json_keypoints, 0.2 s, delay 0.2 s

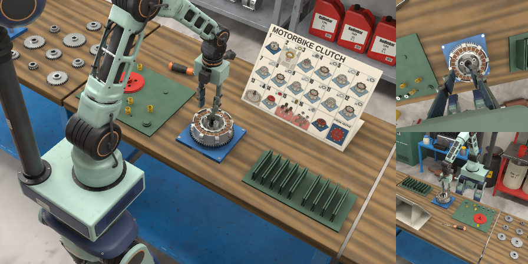R 471 -78 1021, 0 0 -100, 1 -100 0, 42. Base. Camera -550 -662 2113, 59 36 -72, 56 -83 5
{"arm": {"points": [470.5, -77.8, 1140.7, 470.5, -46.8, 1020.8, 471.1, -108.6, 1020.7]}, "base": [0.0, 0.0, 0.000]}

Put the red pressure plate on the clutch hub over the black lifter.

{"arm": {"points": [481.7, 20.2, 1136.3, 481.1, 51.2, 1016.4, 481.8, -10.6, 1016.3]}, "base": [0.1, 0.0, 0.000]}
